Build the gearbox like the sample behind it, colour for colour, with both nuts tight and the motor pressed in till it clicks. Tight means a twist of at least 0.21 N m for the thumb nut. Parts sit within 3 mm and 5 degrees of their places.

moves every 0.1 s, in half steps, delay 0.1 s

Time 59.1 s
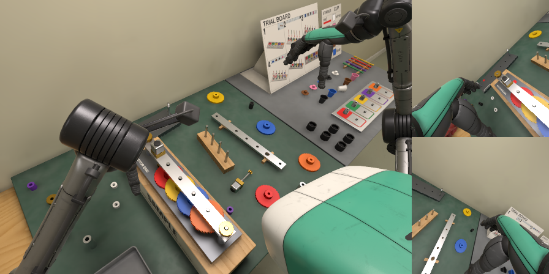C549 R570579379500600500449500586096t515488623i521606624m504606625r487607622l472604602e636596352 L468594311500600500551500414096t515512623i521394624m504394625r487393622l472396602e447605241

hold
B503501504
B510505516
B517510528
B522512536
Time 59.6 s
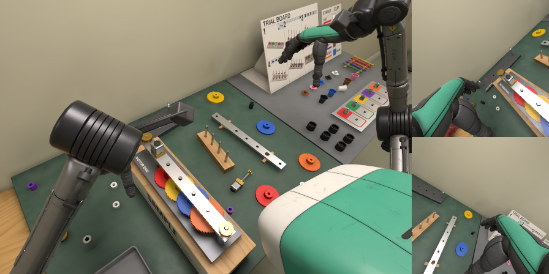C549 R564579380499600500446499584096t515488623i521606624m504606625r487607622l472604602e631596354 L464593309499600500554500416096t515512623i521394624m504394625r487393622l472396602e445605239

B523513538
B520511532
B512506519
hold
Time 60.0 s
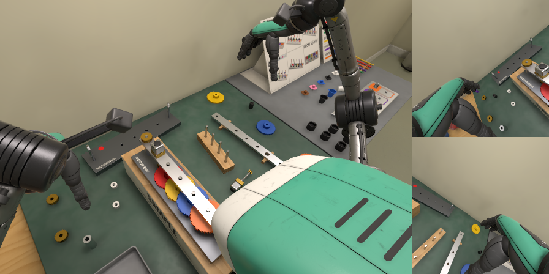C549 R538580383501600500438500578096t515488623i521606624m504606625r487607622l472604602e609596364 L446595302500600500562500422096t515512623i521394624m504394625r487393622l472396602e435605230

R511498499
hold
hold
hold
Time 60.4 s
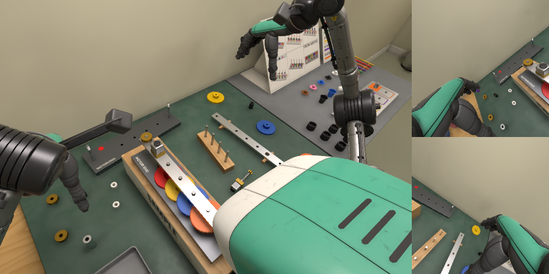C549 R538579383500600500438500578096t515488623i521606624m504606625r487607622l472604602e607596365 L447594302500600500562500422096t515512623i521394624m504394625r487393622l472396602e435605229

hold
L504496498
hold
hold
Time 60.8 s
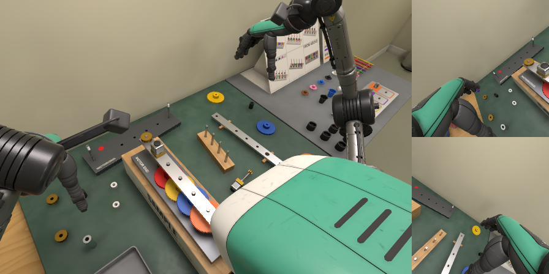C549 R538579383500600500438500578096t515488623i521606624m504606625r487607622l472604602e607596365 L447594302500600500562500422096t515512623i521394624m504394625r487393622l472396602e435605229

hold
hold
Ri501500500r500494501l500499500
Ri502500500m501500500r500467498l502482507
Rm502500500r502438474l505451500
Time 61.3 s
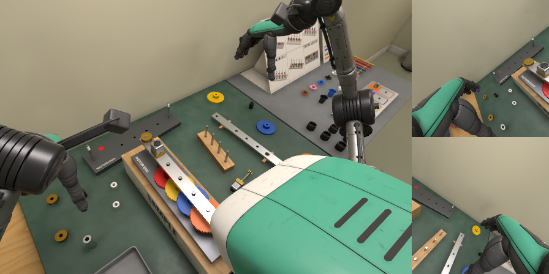C549 R538579383500600500438500578096t515488623i522605624m504606625r487603622l472603603e607596365 L447594302500600500562500422096t515512623i521394624m504394625r487393622l472396602e435605229

Ri502500500r502444453l507437475
Rr503467451l505454453
Rr502492471l503482460
Rl500499479
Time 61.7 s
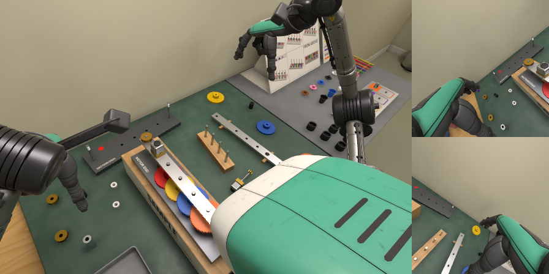C549 R538579383500600500438500578096t515488623i524605624m506606625r490540575l478537572e607596365 L447594302500600500562500422096t515512623i521394624m504394625r487393622l472396602e435605229

Rl501500496
Rr500501496l501501497
R498500499500498500500
R494502495499496502500r500500498l500500499
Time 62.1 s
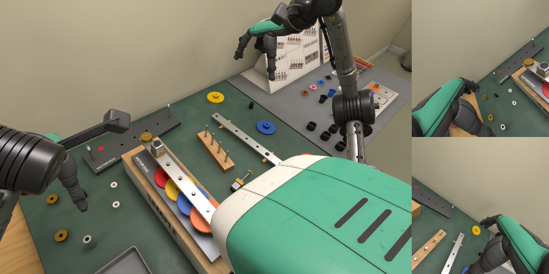C549 R538579383500600500438500578096t515488623i524605624m506606625r490539569l479538562e607596365 L447594302500600500562500422096t515512623i521394624m504394625r487393622l472396602e435605229

R489506491496492502500r500500499l500500499
R486508488493490502500e507500498
R482510485492486504500
R480512481491484505500e508504499
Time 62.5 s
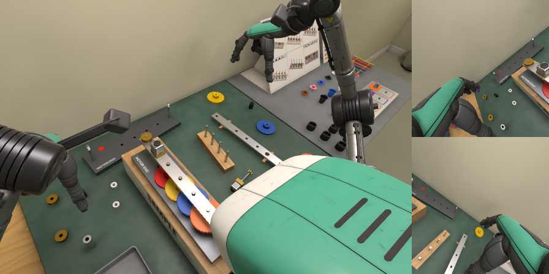C549 R535581381499600497433502575096t515488623i524605624m506606625r490540567l479539560e607596365 L447594302500600500562500422096t515512623i521394624m504394625r487393622l472396602e435605229

R474516475489480507500
R473516470485478508500e511504499
R470518464481478510500e511504499
R469516459477476512500e511504499
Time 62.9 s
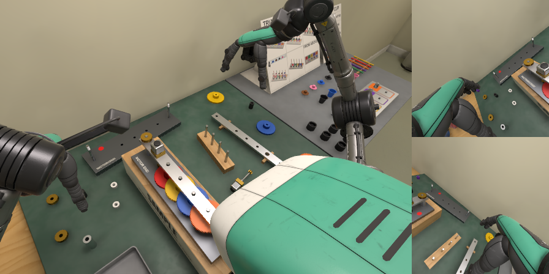C549 R529584375495599486422505562096t515488623i524605624m506606625r490540566l479539560e609597365 L447594302500600500562500422096t515512623i521394624m504394625r487393622l472396602e435605229

R467518455474474512500e511508499
R469512450470476517500e514506499
R470508446466476519500e514510499
R472498440462476520500e515506497
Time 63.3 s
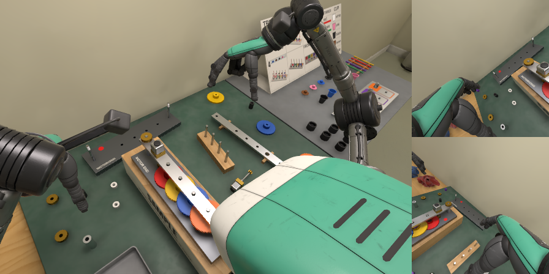C549 R521588364489593465411507545096t515488623i524605624m506606625r490540566l479539560e611598364 L447594302500600500562500422096t515512623i521394624m504394625r487393622l472396602e435605229

R473496441456478521500e514510499
R475484445451482524500e517510498
R478476448445486525500e518512497
R480466455440490525500e518512497
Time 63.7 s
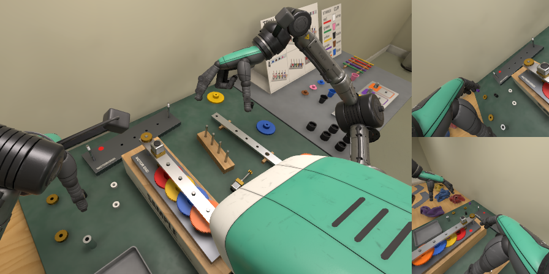C549 R515585350483574435404503529096t515488623i524605624m506606625r490540566l479539560e614600364 L447594302500600500562500422096t515512623i521394624m504394625r487393622l472396602e435605229

R480458471437496526500e518514497
R482448487433502525500e519512495 Le500498497
R482444506428506524500e521514497
R484442526422512521500e519514495 Le499504504
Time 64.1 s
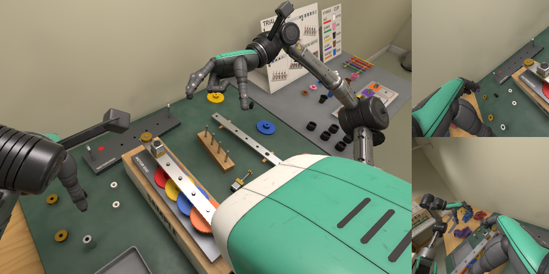C549 R511575343476539411403499526096t515488623i524605624m506606625r490540566l479539560e617602364 L447594302500600500562500422096t515512623i521394624m504394625r487393622l472396602e435605228

R489440538418514515500e526510493
R496444546411512504500e524510494 Le498502499
R504440542404506496500e526506491
R512444536395496488500e527506489 Le499504504
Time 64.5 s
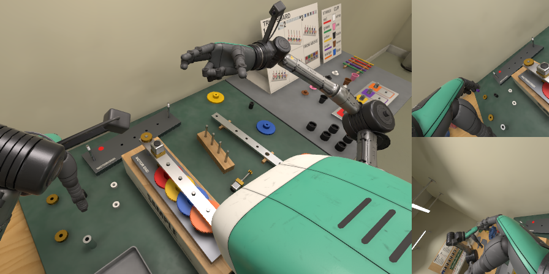C549 R508560350466479408406507533096t515488623i524605624m506606625r490540566l479539560e622604362 L447594302500600500562500422096t515512623i521394624m504394625r487393622l472396602e435605228

R518446528392484483500e528500485
R517462530389476480500e528502485
R516472531387472479500
R509490533387468476500e527504483
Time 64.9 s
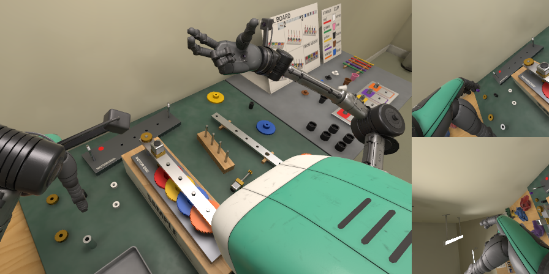C549 R512546361466417456408538499096t515488623i524605624m506606625r490540566l479539560e629605359 L447594302500600500562500422096t515512623i521394624m504394625r487393622l472396602e435605229

R503508534386464475500e525498482
R492526532381466471500
R470544524383474462500
R453544510409488456500
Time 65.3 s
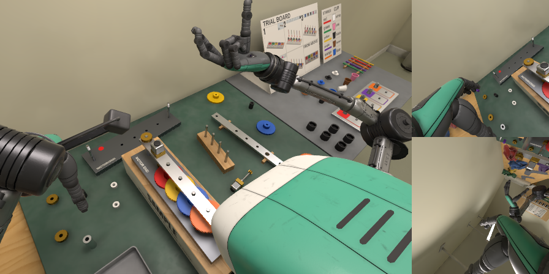C549 R510550371450417525423530444096t515488623i524605624m506606625r490540566l479539560e633606357 L447594302500600500562500422096t515512623i521394624m504394625r487393622l472396602e435605229

R449534502443502455500
R455522504465516458500
R467516509474522463500
R481508513476526470500e466482513
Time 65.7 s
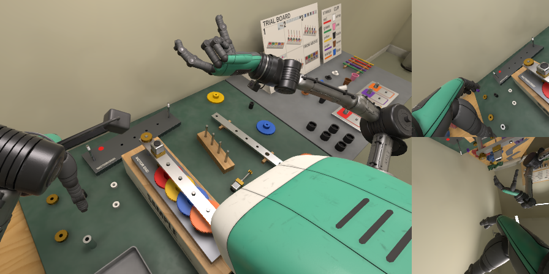C549 R500558373432450553429526435096t515488623i524605624m506606625r490540566l479539560e629601358 L447594302500600500562500422096t515512623i521394624m504394625r487393622l472396602e435605229

R494502513476530475500
R501502514475532480500e465482510
R510496513473534485500e465484510
R517504520465534489500
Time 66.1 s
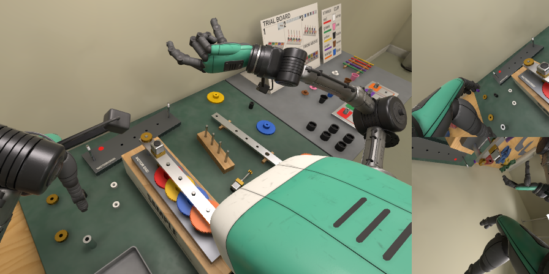C549 R498560377438475575422530445096t515488623i524605624m506606625r490540566l479539560e622597360 L447594302500600500562500422096t515512623i521394624m504394625r487393622l472396602e435606229

R527516527455534491500e472492508
R534536534440534494500
R539562538420534493500e482508509
R544580531407534493500
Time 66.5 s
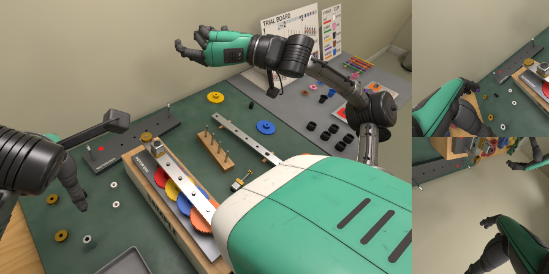C549 R505568384462515591410516460096t515488623i524605624m506606625r490540566l479539560e616596362 L447594302500600500562500422096t515512623i521394624m504394625r487393622l472396602e435605229

R545586522404530493500e492522509
R543576507411528494500
R541564495420524493500
R537550487428520492500e498518506
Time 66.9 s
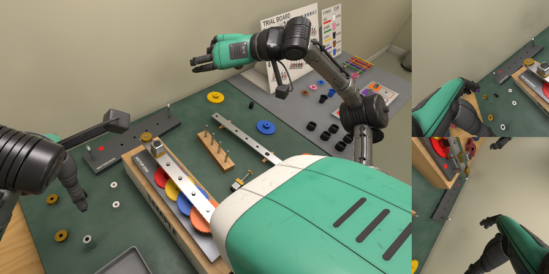C549 R516588387482573566403497476096t515488623i524605624m506606625r490540566l479539560e615600364 L447594302500600500562500422096t515512623i521394624m504394625r487393622l472396602e435606229

R534540484435518490500
R531534484444516490500
R530524483452514492500
R527516483460510492500
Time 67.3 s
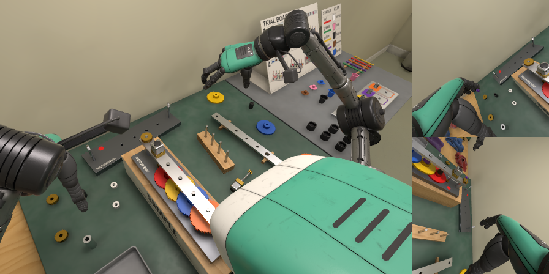C549 R523597382492595531401495490096t515488623i524605624m506606625r490540566l479539560e615603364 L447594302500600500562500422096t515512623i521394624m504394625r487393622l472396602e435606229

R522512487467508493500e496510505
R516508490474506494500 Le501496496
R512506492481504495500e496508502
R509500492488504495500
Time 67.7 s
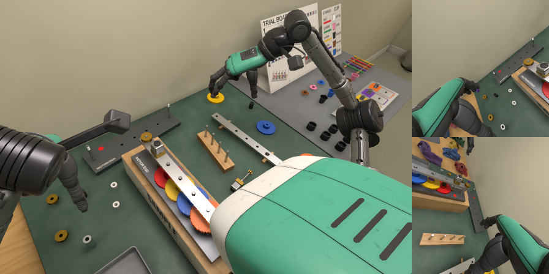C549 R528600378498600506400498497096t515488623i524605624m506606625r490540566l479539560e616604365 L447594302500600500562500422096t515512623i521394624m504394625r487393622l472396602e435606229

R504504495494502498500
R500498500
hold
hold
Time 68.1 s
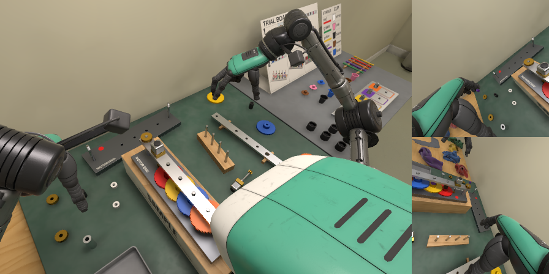C549 R529601377500600500400500499096t515488623i524605624m506606625r490540566l479539560e615605365 L447594302500600500562500422096t515512623i521394624m504394625r487393622l472396602e435605229

hold
hold
R496504499t500503501i500494501m500497500
R492510501t500508501i500489501m500492500
R485520503t500512501i500486501m500488500
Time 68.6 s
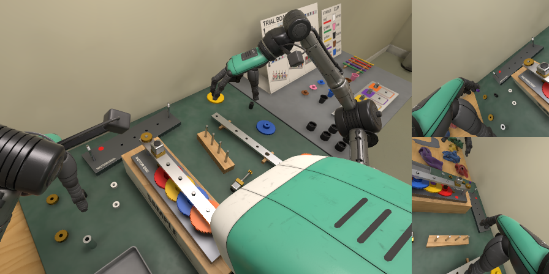C549 R528601377500600500400500499096t515489623i524602625m506605625r490540566l479539560e615605365 L447594302500600500562500422096t515512623i521394624m504394625r487393622l472396602e435605229

R475530505t500511501i500488500m500488500
R464540506t500512500i500489500m500488500
R455546507t500512500i500489500m500488500
R451554509t500511500i500489500m500488500
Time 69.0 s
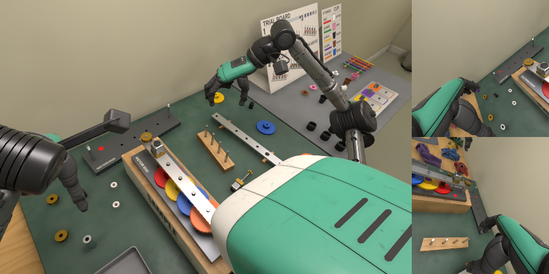C549 R522609378500600500400500499069t515504625i524586626m506590625r490540566l479539560e613607366 L447594302500600500562500422096t515512623i521394624m504394625r487393622l472396602e435605229

R451558509t500511500i500489500m500488500
R459560505t500510500i500489500m500488500
R472558503t500510500i500494500m500490500e497516503
R484550500t500508500i500496500m500495500
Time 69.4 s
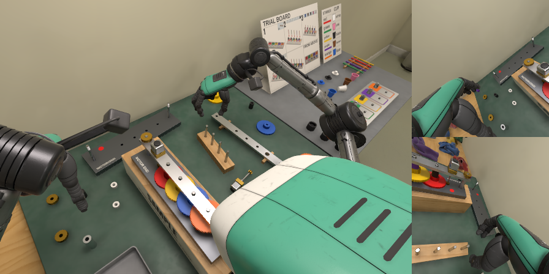C549 R511623380500600500400500499039t515518625i524571626m506573625r490540566l479539560e609612368 L447594302500600500562500422096t515512623i521394624m504394625r487393622l472396602e435606229

R493540499t500503500m500497500
R498526499t500499500
R503518500t500505499i500497499m500496499r500500499l500500499
Rt500502500i500500499m501500500l500501500
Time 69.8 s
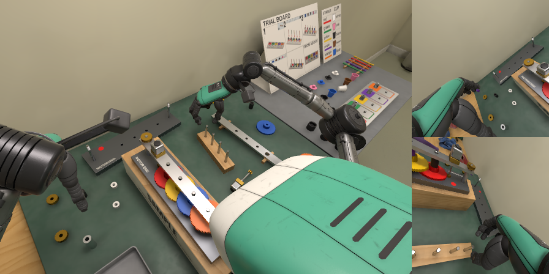C549 R511629380500600500400500499034t515521625i524570626m506570625r490540566l479539560e610614368 L447594302500600500562500422096t515512623i521394624m504394625r487393622l472396602e435606229

Ri500501500l500501500
Rl500500501
Rr500500501
hold
Ri500499500
R500502500t500505500i500495500m500495500
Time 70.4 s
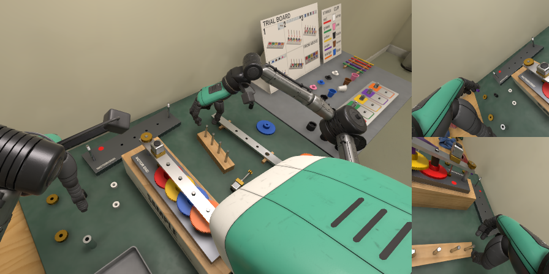C549 R511630380500600500400500499032t515524625i524571625m507570625r490540566l479539560e610615368 L447594302500600500562500422096t515512623i521394624m504394625r487393622l472396602e435606229

R501506498i500495500
R501514498t500502500i500499500m500499500
R504522498t501510498i499495499m499496499r500500498l500500498
R506526499t500501500i500498500m500499500r499500500l500500499
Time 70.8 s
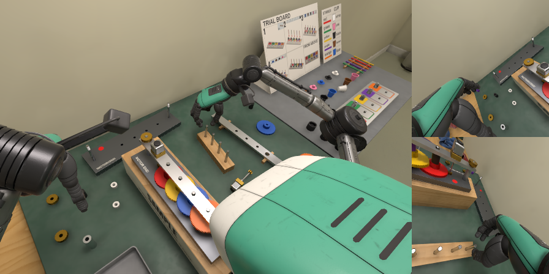C549 R511632380500600500400500499024t515528625i524567625m507567625r490540566l479539560e611615368 L447594302500600500562500422096t515512623i521394624m504394625r487393622l472396602e435606229

R506526499t500507498i499496499m500496499r500500499
R504522498t499497500i500501500m500500501r500500501
R504514498t499497500
R503506500
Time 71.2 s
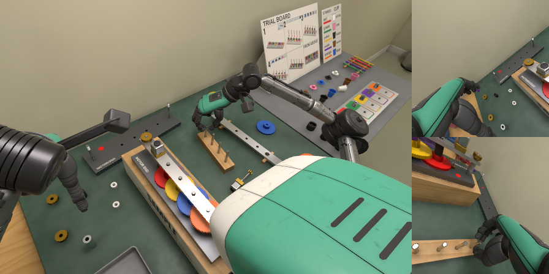C549 R512638380500600500400500499017t515532623i523564625m506564625r490540566l478539559e613617367 L447594302500600500562500422096t515512623i521394624m504394625r487393622l472396602e435606229

Rt500498501
hold
R500500500
hold
Rt500506500i500497501m500494500
hold
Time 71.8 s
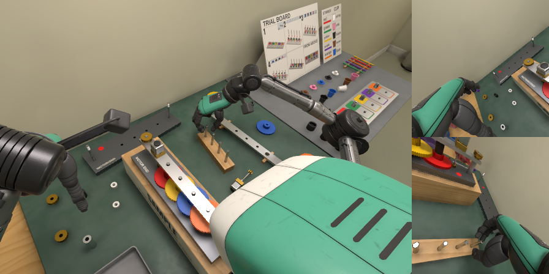C549 R512638380500600500400500499020t515530625i523565625m506564626r490540566l478539559e614618367 L447594302500600500562500422096t515512623i521394624m504394625r487393622l472396602e435606229

Ri500496500m500494499
Rt500505500i500493500m500494500
Rt500505500m500494500
Rt500505500i500494500m500495500
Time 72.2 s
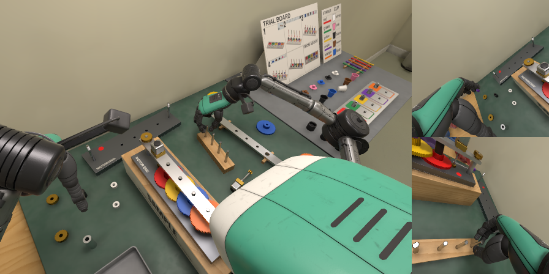C549 R512638380500600500400500499007t515536625i523559626m506557626r490540566l478539559e613618367 L447594302500600500562500422096t515512623i521394624m504394625r487393622l472396602e435606229

Rt500505499i500493499m500495499
Rt500502499i500498499m500498499
Rt500506498i499497499m500497499r500501499
Rt501510496i499496498m500496498r500500497l501500497
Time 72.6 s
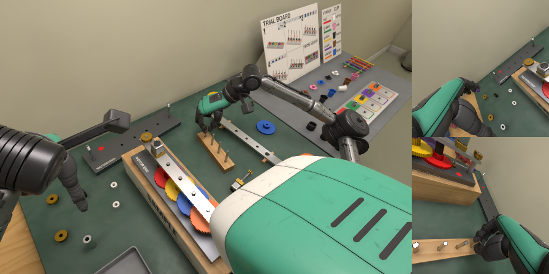C549 R512638380500600500400500499000t515538624i524555626m506552625r490540566l478539559e613618367 L447594302500600500562500422096t515512623i521394624m504394625r487393622l472396602e435606229

Ri499495498
Rt501510497i499494498r500500497
Rm499497499r500500497l501501498
Rt502507498m499498499r500500497l501501498
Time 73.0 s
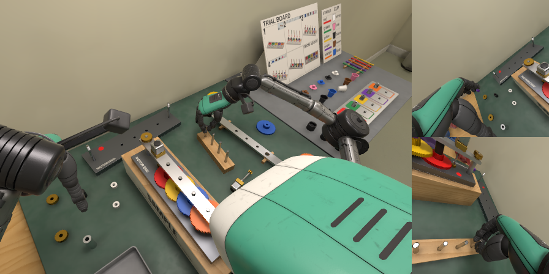C549 R512638380500600500400500499000t514542623i524555626m506550624r490540563l479539556e613618367 L447594302500600500562500422096t515512623i521394624m504394625r487393622l472396602e435606229

Rr500500497l500500498
Rt501504499i499498500m500498499l500500498
Rt500491502i501512503m500494493l500500499
Rt500473505i499530504m499488475r500500502l500500501
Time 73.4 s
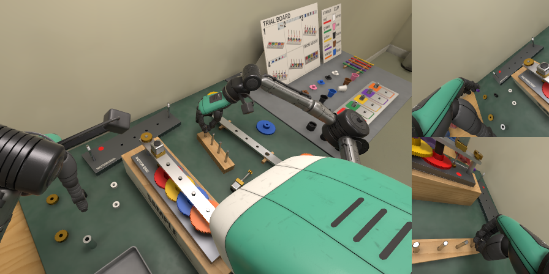C549 R512638380500600500400500499000t515543623i524554626m506548623r491540560l479540554e614618367 L447594302500600500562500422096t515512623i521394624m504394625r487393622l472396602e435606229

Rt498460504i496544501m500491460r500501504l500500503
Rt498461500i494537497m500499460r500500504l500500503
Rt501469496i496525495m502505478l500500502
Rt502480496i495513496r499500502l500500502
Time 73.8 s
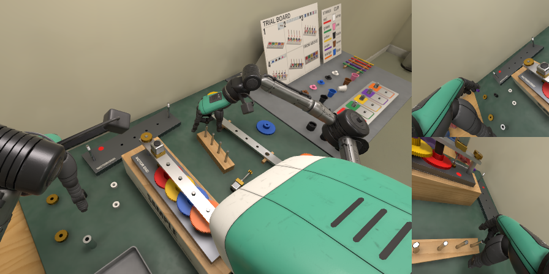C549 R512638380500600500400500499049t514504627i519595627m505540580r491540563l479540556e613618367 L447594302500600500562500422096t515512623i521394624m504394625r487393622l472396602e435606229

Rt501488497m501502497r499500502
Rm500502497l500500502
hold
Rt500505501i499494501r500500501
Rt500511501i499489501l501499501
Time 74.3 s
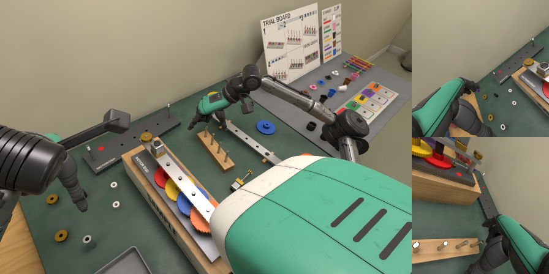C549 R512638380500600500400500499072t515488623i516606624m506544575r490540565l478540559e613618367 L447594302500600500562500422096t515512623i521394624m504394625r487393622l472396602e435606229

Rt500512501i500489501
Rt500513500i500488500
Rt500512500i500486500
Rt500512500i500487500
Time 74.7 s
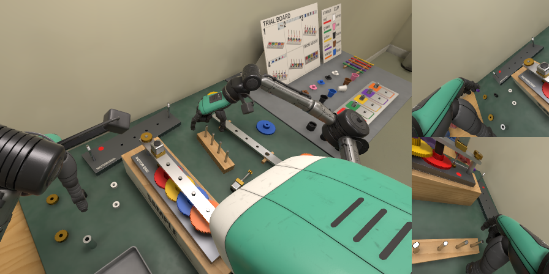C549 R512638380500600500400500499049t515503624i515590625m506544574r490540566l479539560e613618367 L447594302500600500562500422096t515512623i521394624m504394625r487393622l472396602e435606229

Rt500513500i500487500
Rt500512500i500487500
Rt500510500i500488500
Rt500509500i500489500
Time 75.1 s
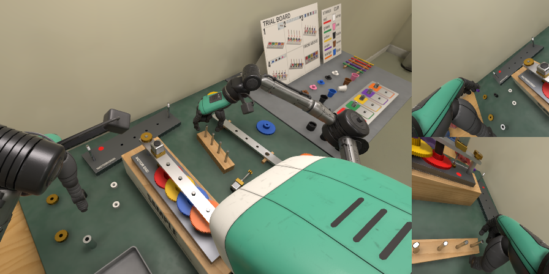C549 R512638380500600500400500499029t515516624i515576625m506544574r490540566l479539560e613618367 L447594302500600500562500422096t515512623i521394624m504394625r487393622l472396602e435606229

Rt500509500i500496500
Rt500509500i500496500
Rt500504500i500497500
Rt500500499i500499500
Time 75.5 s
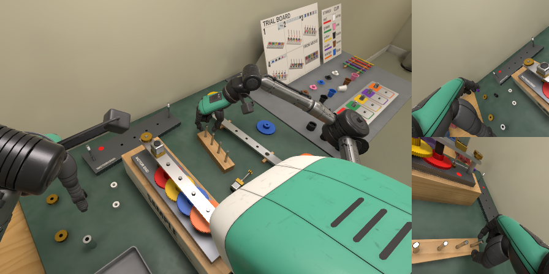C549 R512638380500600500400500499012t515528625i515566625m506544574r490540566l479539560e613618367 L447594302500600500562500422096t515512623i521394624m504394625r487393622l472396602e435606229

Rt500504499i500494499m500500499r500500499l500500499
Rt500502500i500499500m500499500r500501500l500501500
Rt500503500i500497500m500500499r500500499
Rt500506499i501494499m500500498r500501498l500500499
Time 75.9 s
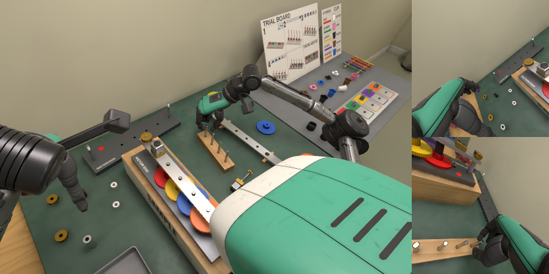C549 R512638380500600500400500499008t515531624i515563625m506543574r490540566l479539559e613618367 L447594302500600500562500422096t515512623i521394624m504394625r487393622l472396602e435606229

Rt500499500i500501500m500500501r501500500l500499500
Rm500500501r500500501
Ri499504501l500500501
hold
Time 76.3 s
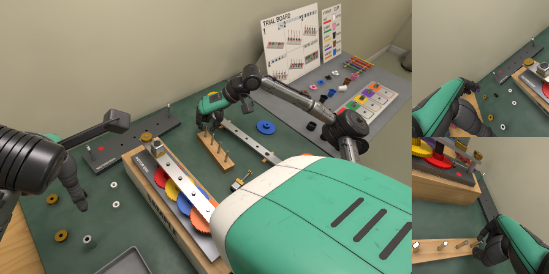C549 R512638380500600500400500499008t515531624i516563625m506543574r490540566l479539559e613618367 L447594302500600500562500422096t515512623i521394624m504394625r487393622l472396602e435606229

hold
R500500500
R499500502
hold
hold
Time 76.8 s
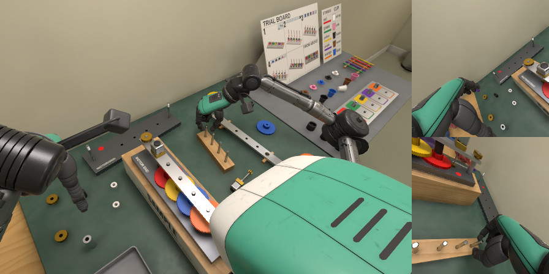C549 R512638380500600500400500499009t515530624i515564626m506544574r490540566l478539560e613618367 L447594302500600500562500422096t515512623i521394624m504394625r487393622l472396602e435606229

hold
Rt500504500i501494500
hold
Rt500504500i501494500
Rt500504500i501494500
Ri500494500
